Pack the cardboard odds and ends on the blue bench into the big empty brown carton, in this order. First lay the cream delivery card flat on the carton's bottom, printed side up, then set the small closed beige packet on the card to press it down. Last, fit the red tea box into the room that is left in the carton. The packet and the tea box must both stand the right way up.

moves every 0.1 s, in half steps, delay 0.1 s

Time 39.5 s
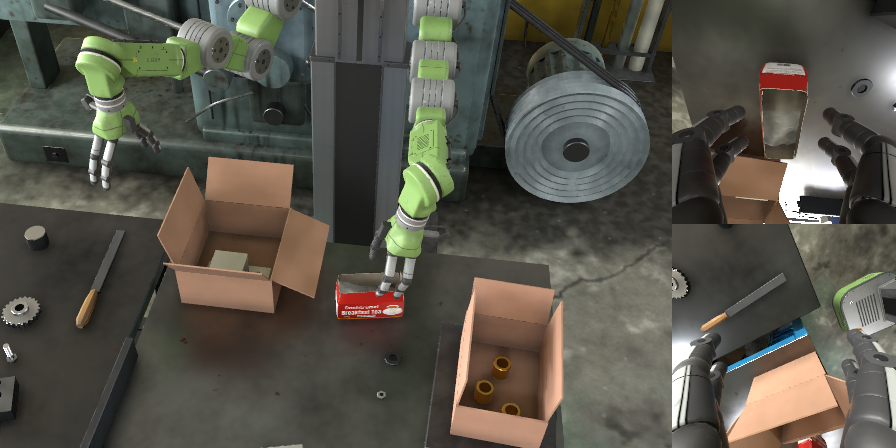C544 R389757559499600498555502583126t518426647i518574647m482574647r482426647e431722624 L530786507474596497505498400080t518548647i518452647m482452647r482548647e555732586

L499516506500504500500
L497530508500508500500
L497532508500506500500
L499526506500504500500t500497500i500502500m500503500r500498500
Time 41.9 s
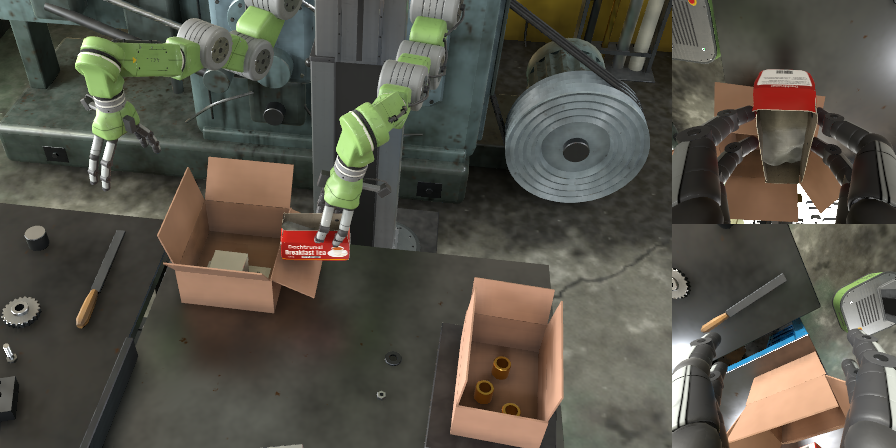C544 R389757559499600499555501583126t518426647i518574647m482574647r482426647e431722624 L495767525474596500492498400056t518535646i518464646m482464646r482535646e537728594

L398488557500508500500
L394492556500508502500
L392496556502510502500
L405500551502508500500
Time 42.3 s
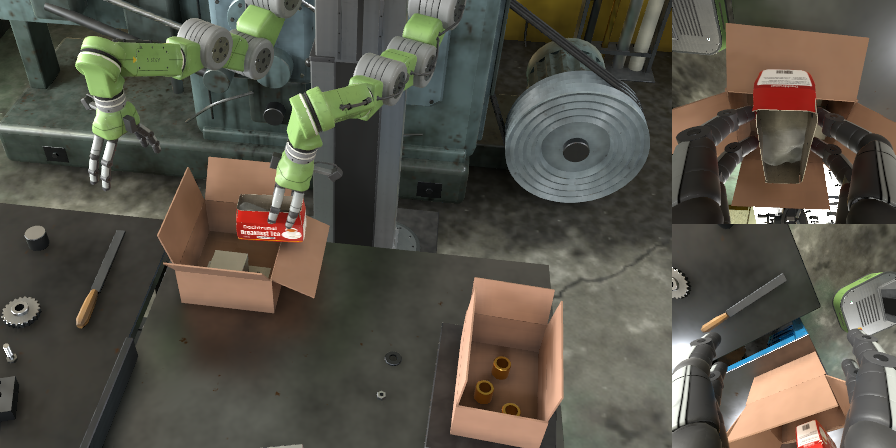C544 R389757559499600498555502583126t518426647i518574647m482574647r482426647e431722624 L472766537474596503485499401056t518535646i518464646m482464646r482535646e524726599

L424508543500506500500
L457520526
L489524511
L506518503
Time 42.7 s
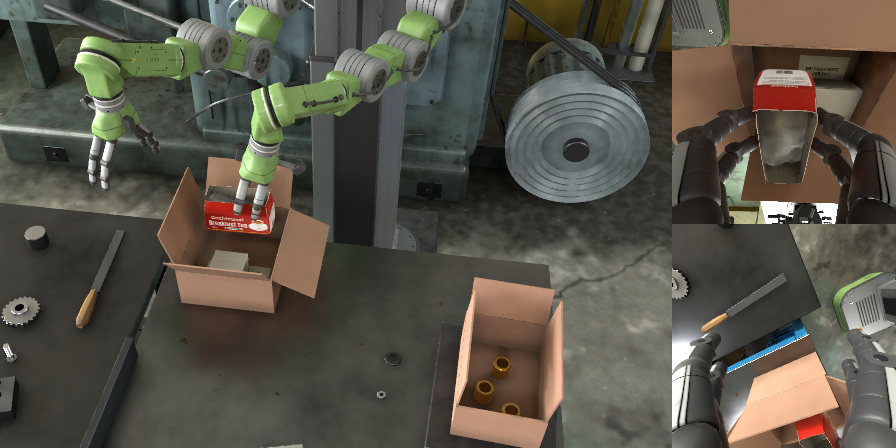C544 R389757559499600498555502583126t518426647i518574647m482574647r482426647e431722624 L460770542475597503483499402056t518535646i518464646m482464646r482535646e518728601

hold
L504498502500500502500
L502496504
L504500504
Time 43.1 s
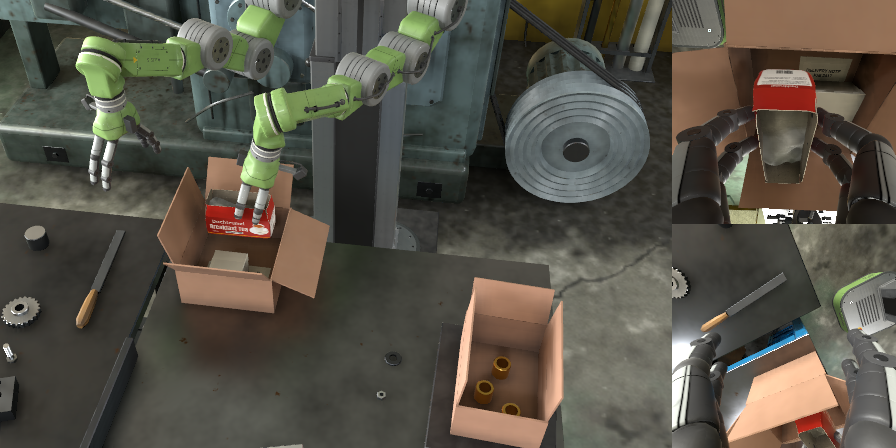C544 R389757559499600499555502583126t518426647i518574647m482574647r482426647e431722624 L460771542474596504483499402056t518535646i518464646m482464646r482535646e519729601

L504524504
L504550504
L506562505
L506560503
